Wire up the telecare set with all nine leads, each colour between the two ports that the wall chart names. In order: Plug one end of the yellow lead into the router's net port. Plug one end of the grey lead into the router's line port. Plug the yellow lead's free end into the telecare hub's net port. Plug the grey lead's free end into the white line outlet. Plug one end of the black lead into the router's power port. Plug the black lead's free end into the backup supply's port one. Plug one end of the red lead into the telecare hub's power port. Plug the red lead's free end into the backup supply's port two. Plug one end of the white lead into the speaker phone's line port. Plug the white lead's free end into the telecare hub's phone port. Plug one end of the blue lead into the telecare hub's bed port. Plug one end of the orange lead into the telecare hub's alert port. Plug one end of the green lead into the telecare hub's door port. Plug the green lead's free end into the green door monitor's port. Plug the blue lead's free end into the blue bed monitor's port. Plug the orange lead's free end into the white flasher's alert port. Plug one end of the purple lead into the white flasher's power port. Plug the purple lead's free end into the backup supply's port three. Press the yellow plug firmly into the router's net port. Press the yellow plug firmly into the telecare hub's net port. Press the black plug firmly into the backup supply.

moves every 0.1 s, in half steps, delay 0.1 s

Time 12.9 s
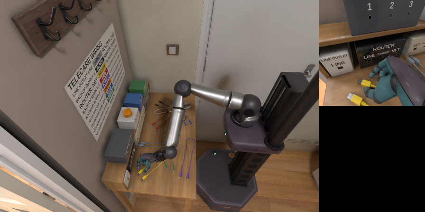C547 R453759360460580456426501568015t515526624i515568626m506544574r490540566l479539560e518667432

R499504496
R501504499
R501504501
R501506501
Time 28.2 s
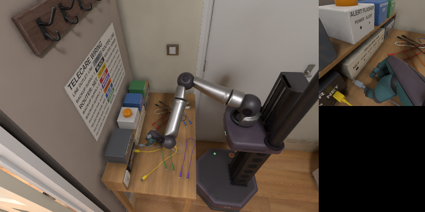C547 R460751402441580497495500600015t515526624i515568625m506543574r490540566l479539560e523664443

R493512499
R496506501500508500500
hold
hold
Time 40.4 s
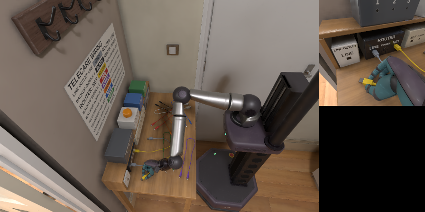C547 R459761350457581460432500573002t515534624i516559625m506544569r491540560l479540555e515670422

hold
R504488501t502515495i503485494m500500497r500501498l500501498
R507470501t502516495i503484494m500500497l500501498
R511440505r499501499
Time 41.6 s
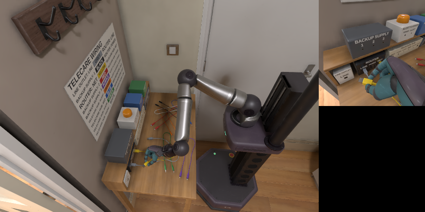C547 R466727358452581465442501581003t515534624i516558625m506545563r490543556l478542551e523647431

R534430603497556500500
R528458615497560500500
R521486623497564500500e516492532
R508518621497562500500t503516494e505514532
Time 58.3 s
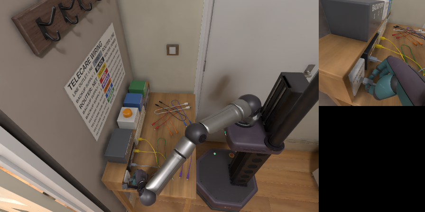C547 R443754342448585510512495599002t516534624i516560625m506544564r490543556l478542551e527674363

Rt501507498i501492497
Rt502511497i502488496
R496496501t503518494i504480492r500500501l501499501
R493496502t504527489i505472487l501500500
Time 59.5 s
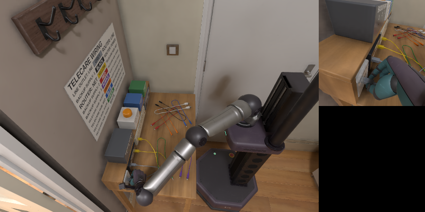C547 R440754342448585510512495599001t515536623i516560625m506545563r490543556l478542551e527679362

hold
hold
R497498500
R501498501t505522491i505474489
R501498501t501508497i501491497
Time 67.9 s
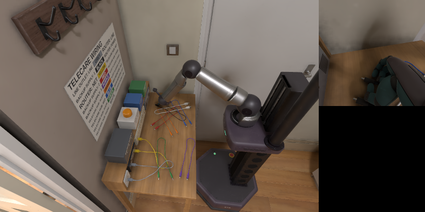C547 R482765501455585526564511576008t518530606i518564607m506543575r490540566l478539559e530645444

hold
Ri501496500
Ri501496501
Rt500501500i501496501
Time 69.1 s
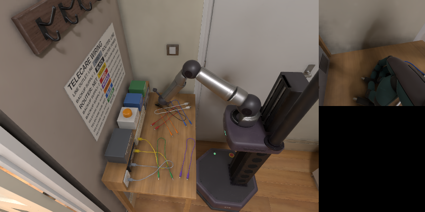C547 R482765501455585526564511576000t518535606i519557607m507544570r490540562l479540556e530645444

Rt500502499i500497499m500500497r500500497l500500498
Rm500500497r500501498l500501498
hold
Rm500501498l500501499
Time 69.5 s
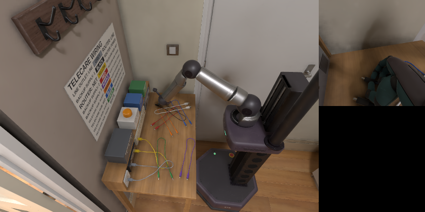C547 R482765501455585526564511576000t518535606i518557608m507544566r490541559l479540553e530645444

Rm500501499r500501499
R501498499i501497498
R504484493t501504498i501496497m500500499
R507462484503500500500r499501499l500501499
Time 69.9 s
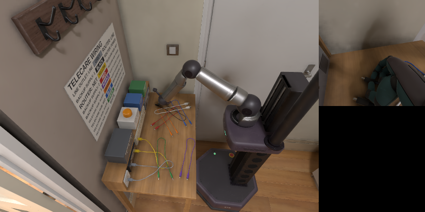C547 R482765501455585526564511576001t518535606i519557608m507545565r490542558l479541553e530645444

R512428470504500499500t501506498i501494498m500500498r499501498
R515400456507500496500t500506498l500501499
R513380449511500497500i501494497r500501499
R509372448516500498500
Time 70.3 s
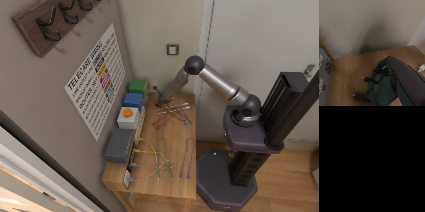C547 R483753496456585528564508576000t518535606i519556608m507545563r490542556l478542551e532636441

R506368448521500507500t501508496i501493495
R505366446526500514500t501509496i502492495
R505364446529500525500t501510495i502490494e545424419
R506364448532498533500t501511494i502489493
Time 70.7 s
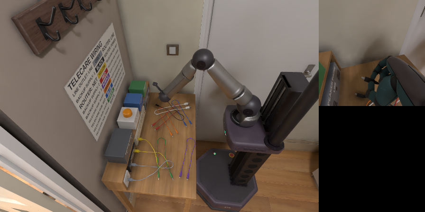C547 R484731487452579539564501577000t518535606i519556608m507545563r490543556l478542551e540621430

R506366450535496542500t501512493i502488492
R506366453538496547500
R509366459542496552500
R511364466543494556500
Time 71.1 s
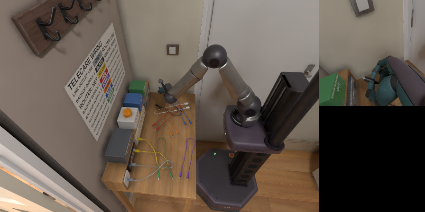C547 R484707480435556551562500578000t518535606i520556608m507545563r490543556l478542551e548610417

R515364476545494557500
R518362484544494559500
R521360490542494557500
R523360497541492556500
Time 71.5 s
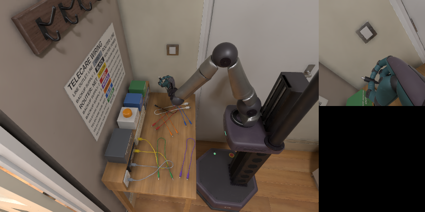C547 R486683476421518558559500580000t518535606i520556608m507545563r490543556l478542551e556604410

R524358501535492550500
R526360505529492545500
R527358504523492536500
R527358504517492528500t502511495i501489493m500501500
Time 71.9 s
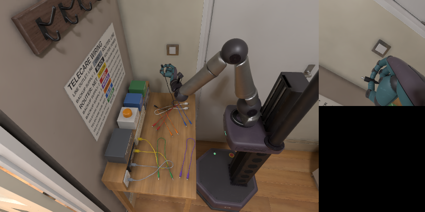C547 R489658475418484555555501583000t518535606i520556608m507545563r490543556l478542551e564600408

R526358502513492518500t501507497i500492495l500500499
R527358504507492510500t502508496i501491494
R527358504504492504500t502510495i502490494
R528358502501492501500t502511494i502489493
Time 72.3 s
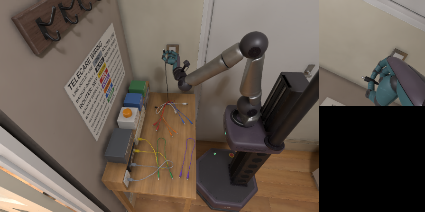C547 R493634475418472549551500586001t518535606i519556608m507545563r490543556l478542551e581594408

R527358501500490500500t502512494i502488492
R528358499500490500500
R531358497500490500500
R531364491500490500500
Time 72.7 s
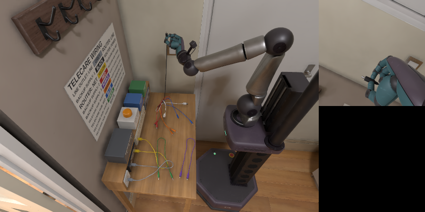C547 R497610475415472545547500588001t518535606i518556608m507545563r490543556l478542550e602591408

R529390481500490500500
R524422473501490501500
R515456476t501511494i502490493
Rt501507497i502493496r500500499
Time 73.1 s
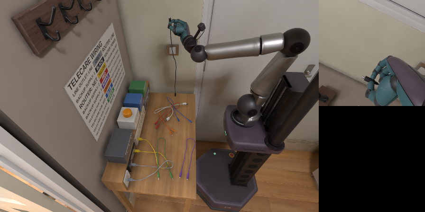C547 R502592472413472540542500591001t518535606i518556608m507545563r490543556l478542550e616593408

R501494496500498500500t500505498i501494497
hold
R501500501
hold
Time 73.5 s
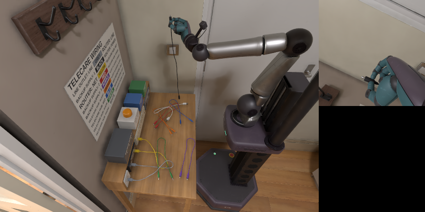C547 R502591471412472539541500591001t518535606i518556608m507545563r490543555l478542550e619593408

hold
hold
R503500503
hold
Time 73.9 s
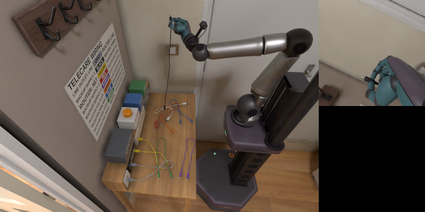C547 R502591471412472539541500591001t518535606i518556608m507545563r490543555l478542550e619593408

hold
R501500501
hold
hold
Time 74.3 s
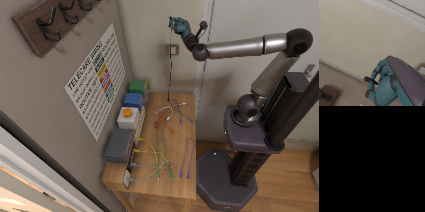C547 R502591471412472539541500591001t518535606i518556608m507545563r490543555l478542550e619593408

hold
hold
hold
hold
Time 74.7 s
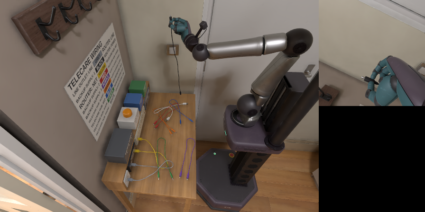C547 R502591471412472539541500591001t518535606i518556608m507545563r490543555l478542550e619593408

hold
hold
hold
hold
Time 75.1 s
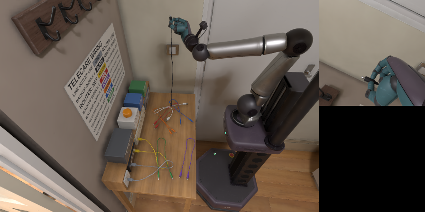C547 R502591471412472539541500591001t518535606i518556608m507545563r490543555l478542550e619593408

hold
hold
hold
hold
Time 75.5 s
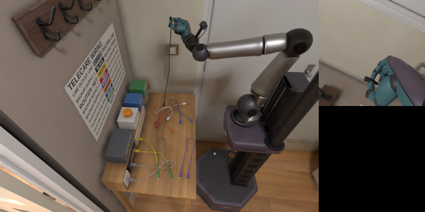C547 R502591471412472539541500591001t518535606i518556608m507545563r490543555l478542550e619593408

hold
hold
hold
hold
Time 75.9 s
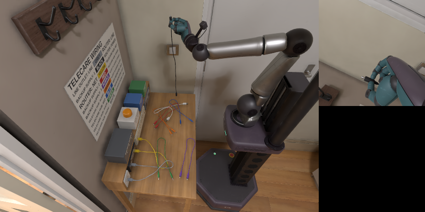C547 R502591471412472539541500591001t518535606i518556608m507545563r490543555l478542550e619593408

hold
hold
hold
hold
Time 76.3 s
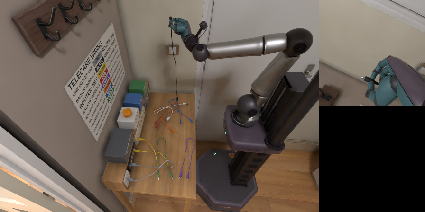C547 R502591471412472539541500591001t518535606i518556608m507545563r490543555l478542550e619593408

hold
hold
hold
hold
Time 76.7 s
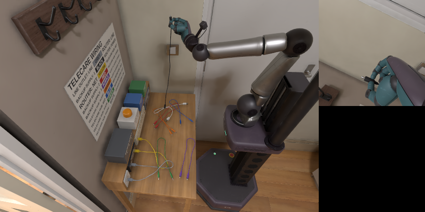C547 R502591471412472539541500591001t518535606i518556608m507545563r490543555l478542550e619593408

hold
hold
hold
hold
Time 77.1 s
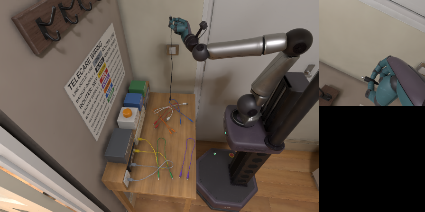C547 R502591471412472539541500591001t518535606i518556608m507545563r490543555l478542550e619593408

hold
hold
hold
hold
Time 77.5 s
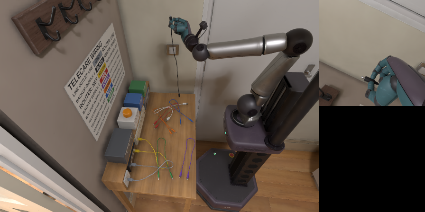C547 R502591471412472539541500591001t518535606i518556608m507545563r490543555l478542550e619593408

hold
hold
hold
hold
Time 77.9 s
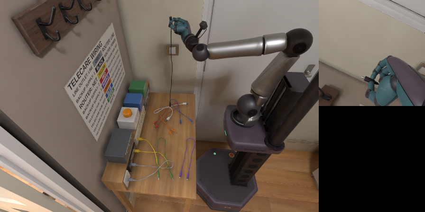C547 R502591471412472539541500591001t518535606i518556608m507545563r490543555l478542550e619593408

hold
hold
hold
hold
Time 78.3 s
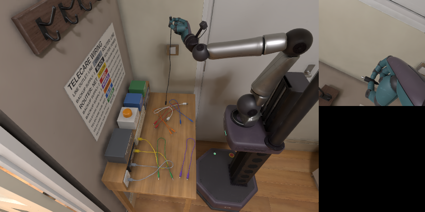C547 R502591471412472539541500591001t518535606i518556608m507545563r490543555l478542550e619593408

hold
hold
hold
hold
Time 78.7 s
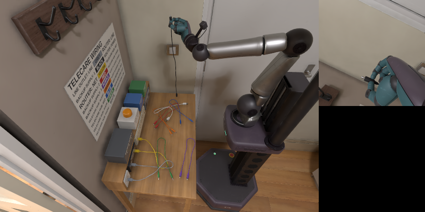C547 R502591471412472539541500591001t518535606i518556608m507545563r490543555l478542550e619593408

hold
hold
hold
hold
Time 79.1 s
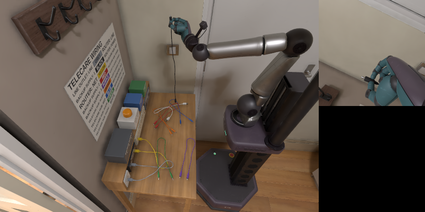C547 R502591471412472539541500591001t518535606i518556608m507545563r490543555l478542550e619593408

Rt500505498i502494495
hold
hold
hold
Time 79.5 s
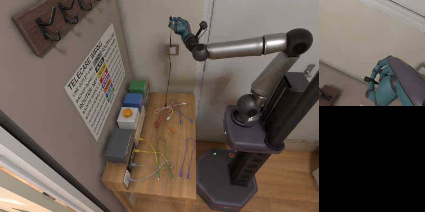C547 R502591471412472539541500591001t518535606i520556607m507545563r490543555l478542550e619593408

hold
hold
hold
hold
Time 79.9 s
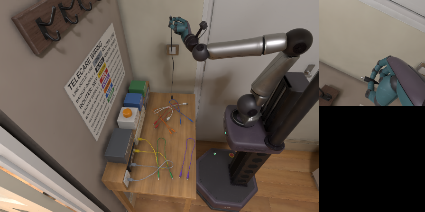C547 R502591471412472539541500591001t518535606i520556607m507545563r490543555l478542550e619593408

hold
hold
hold
hold
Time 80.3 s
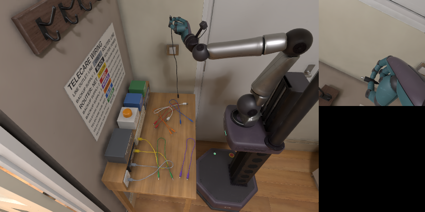C547 R502591471412472539541500591001t518535606i520556607m507545563r490543555l478542550e619593408

hold
hold
hold
hold
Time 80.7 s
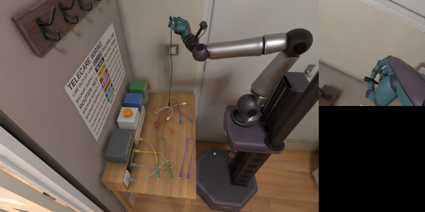C547 R502591471412472539541500591001t518535606i520556607m507545563r490543555l478542550e619593408

hold
Ri500494497
hold
hold
